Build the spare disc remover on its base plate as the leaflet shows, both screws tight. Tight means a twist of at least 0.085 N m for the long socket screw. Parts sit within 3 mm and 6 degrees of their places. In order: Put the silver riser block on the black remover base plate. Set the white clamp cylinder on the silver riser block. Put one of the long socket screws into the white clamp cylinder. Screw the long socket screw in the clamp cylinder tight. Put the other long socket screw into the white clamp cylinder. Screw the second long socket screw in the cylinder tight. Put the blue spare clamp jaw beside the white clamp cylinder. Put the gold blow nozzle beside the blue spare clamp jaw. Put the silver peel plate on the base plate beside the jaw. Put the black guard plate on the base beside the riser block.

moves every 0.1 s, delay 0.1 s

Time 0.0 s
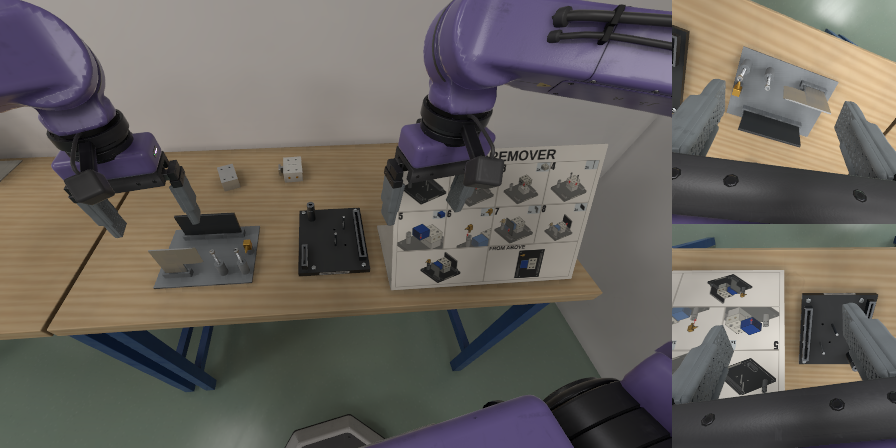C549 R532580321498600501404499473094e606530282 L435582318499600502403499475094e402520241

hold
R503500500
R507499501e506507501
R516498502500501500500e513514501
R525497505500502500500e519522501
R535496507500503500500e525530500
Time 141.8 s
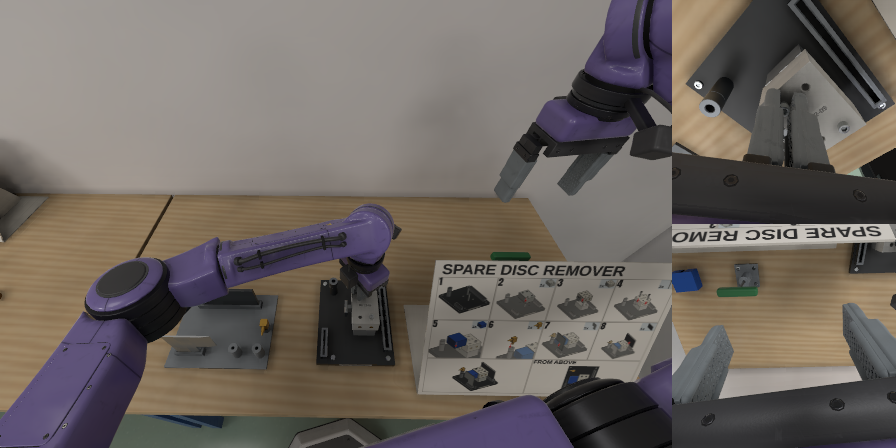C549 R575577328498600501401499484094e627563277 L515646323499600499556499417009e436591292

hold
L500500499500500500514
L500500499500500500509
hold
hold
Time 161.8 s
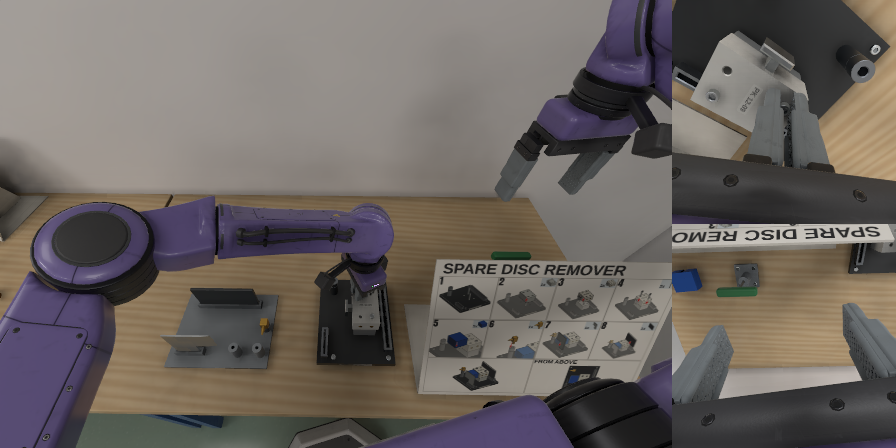C549 R575576328498600501401499484094e627563278 L514646323501600501478499598009e440568292

L502500499500568500500
L502500499500569499500e494524502
L502500499500569499500
L502500498499569499500e495523500
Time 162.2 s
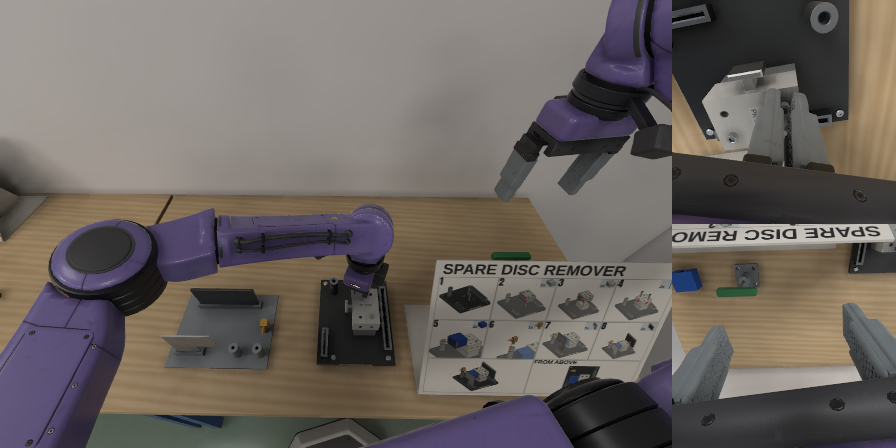C549 R575577328498600501401499484094e627563277 L514647324501600500554499584009e438576293

L502500498499569499500
L502500498500569500500e497524499
L502500498500569499500
L501500498500569499500e497522498
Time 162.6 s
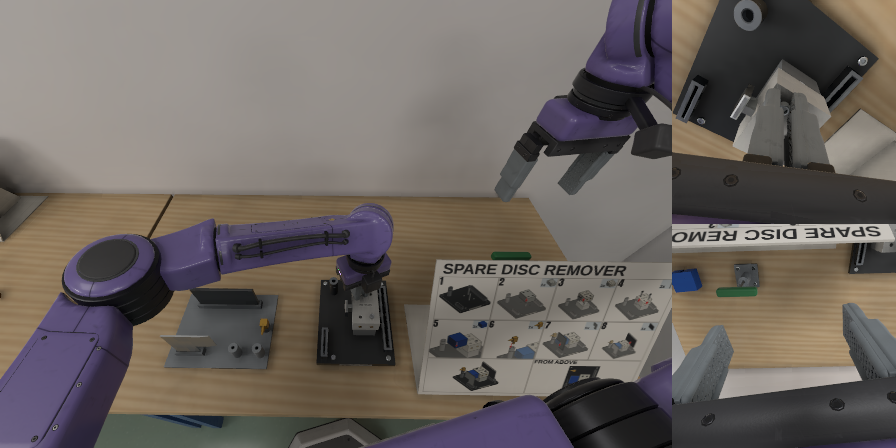C549 R575576328498600501401499484094e627563277 L515646323500600499598500519009e437583292

L501500498499569499500e500522498
L501499498500569500500
L501499498500569500500e501520497
L501499498500569500500
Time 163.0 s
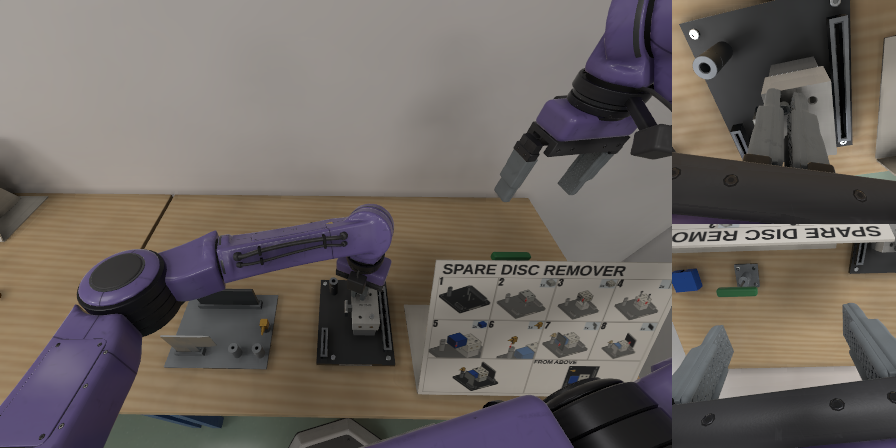C549 R575577328498600501401499484094e627563277 L515647323499600498582500443009e436589292

L501499499499565499500e501520496
L501500499499547499500
hold
L500500499500508500500
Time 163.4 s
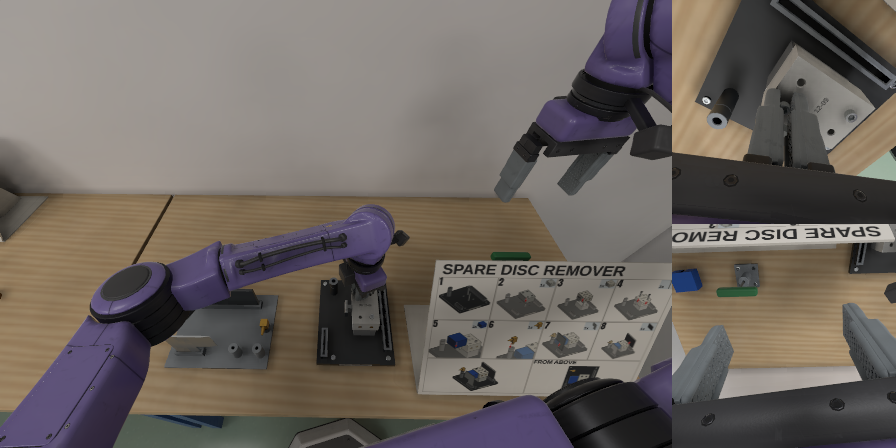C549 R575577328498600501401499484094e627563278 L515647322498600499528499404009e437594291

hold
hold
L500500499500500500509
hold
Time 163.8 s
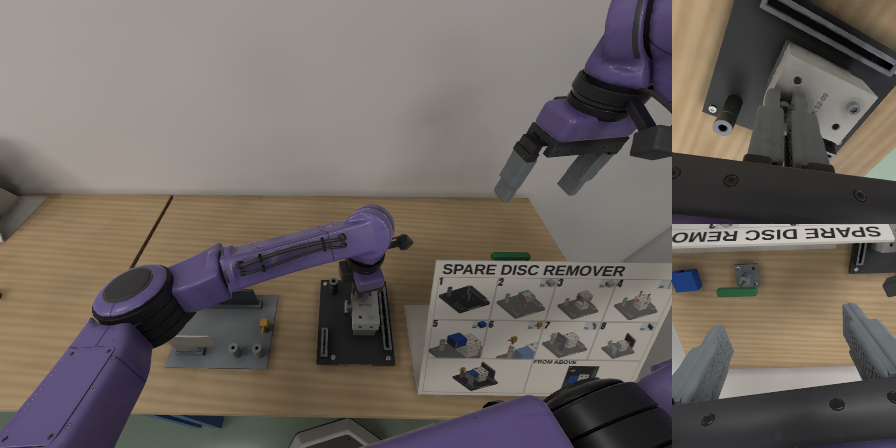C549 R575577328498600501401499484094e627563277 L515647322498600499525499403009e437594291

hold
hold
L500499500500499500500
L500499500500494500500
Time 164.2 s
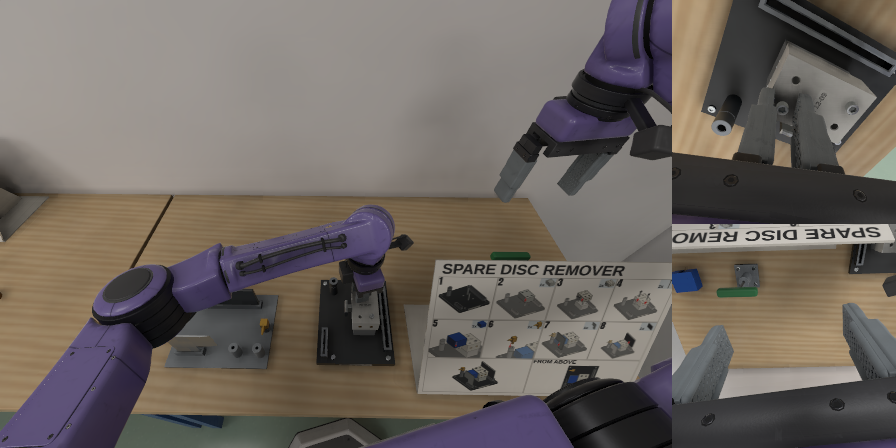C549 R575577328498600501401499484094e627563278 L515647322498600499525499403018e437594291

L500499500500486500500
L500500500500469500500e500492502
L500500500500452500500e499490502
L499499500500439500500
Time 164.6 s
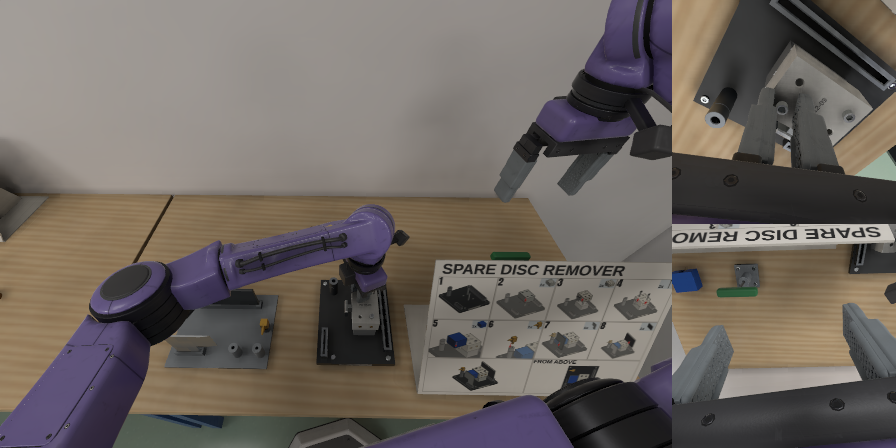C549 R575577328498600501401499484094e627563278 L515647322499600498552499415018e437592292

L499499500500434500500e499483503
L499499500500433500500
L500500500500433500500e500483502
L500499500500434500500
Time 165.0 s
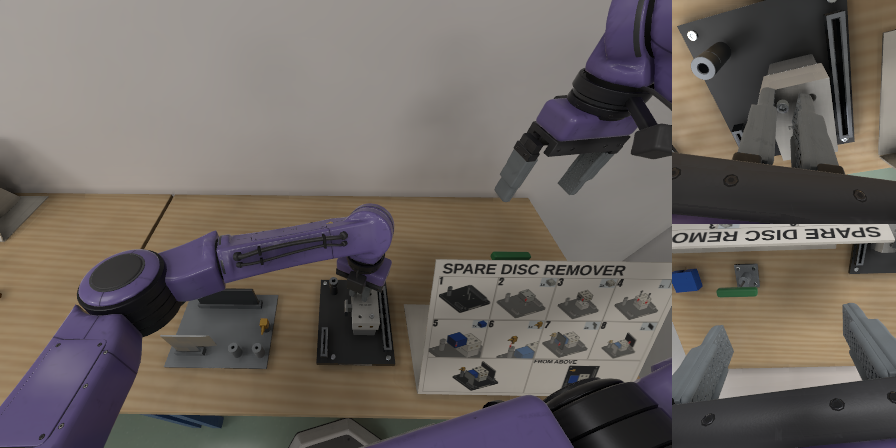C549 R575576328498600501401499484094e627563278 L515646323500600498597499476018e436585293

L500499500500434500500e500482501
L500499500500434500500
L500500499500433500500e503482501
L500500500500433500500
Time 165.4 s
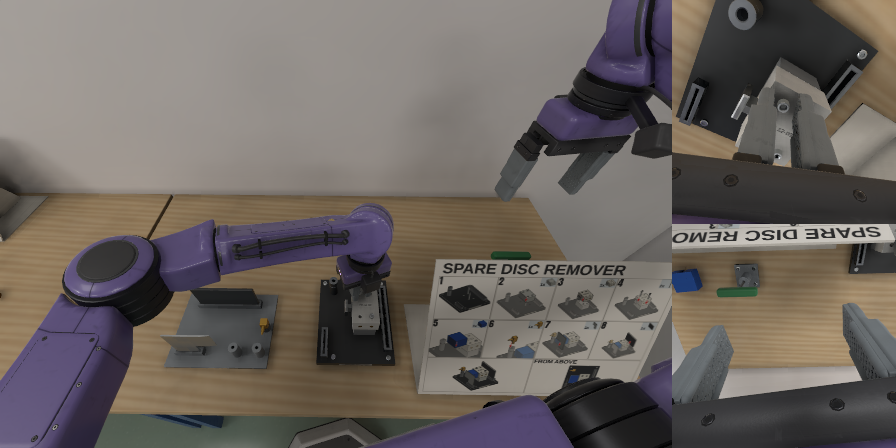C549 R575576328498600501401499484094e627563278 L515646323502600499586499551018e437579293

L500500500500433500500e505481500
L500500500500434500500
L500500499500434500500e505482499
L500500499500434500500
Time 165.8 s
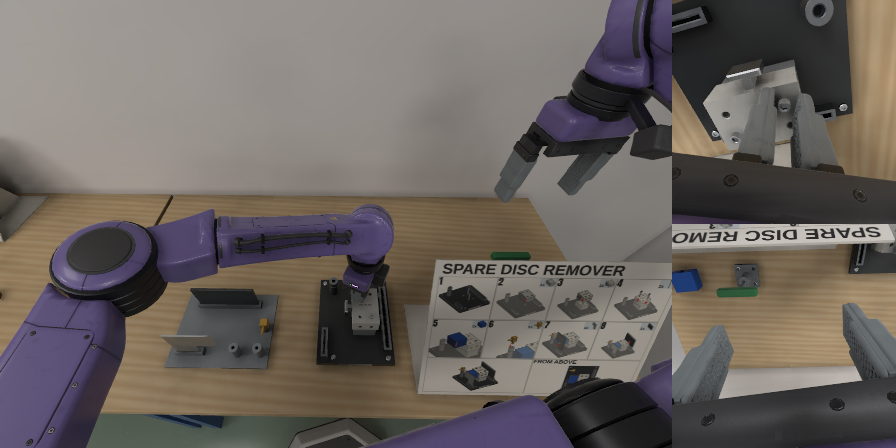C549 R575577328498600501401499484094e627563278 L514646323502600501525499597018e439572293

L500500499500433500500e507481498
L500499500500433500500
L499499500500433500500e508478496
L499499501500434500500
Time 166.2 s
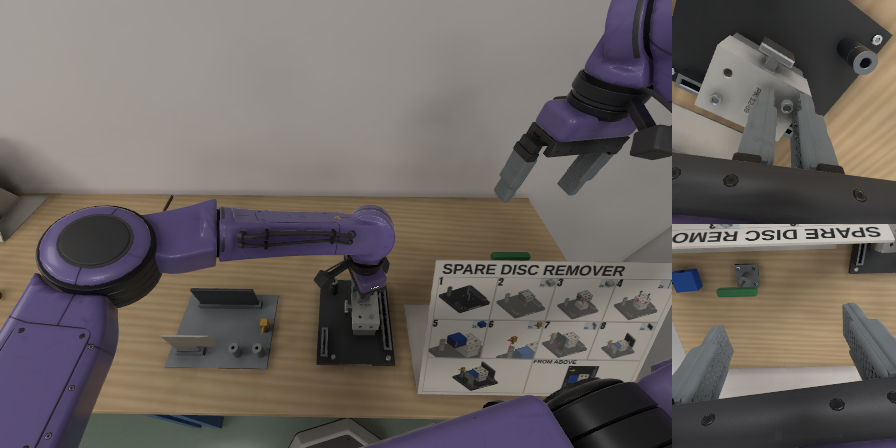C549 R575577328498600501401499484094e627563278 L514647323501600502449499586018e441565292

L500499500500434500500e511480495
L500499501500434499500
L500499500500434499500
L500499500500434499500e514478492
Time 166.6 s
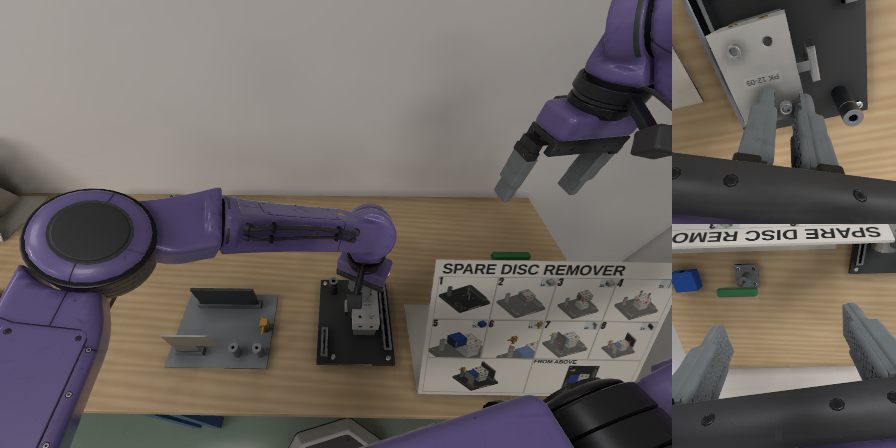C549 R575577328498600501401499484094e627563278 L514646323500600502403499525018e445557290

L500499499500437500500
L500500499499455500500
L500500500500476500500
hold
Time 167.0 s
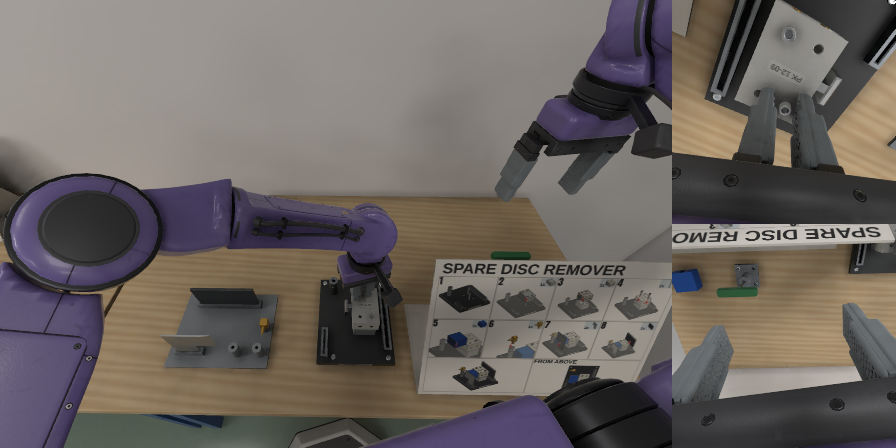C549 R575576328498600501401499484094e627563278 L514646322499600501405499468018e450551288

L499500500500499500496
hold
L499500500500500500496
L500500500
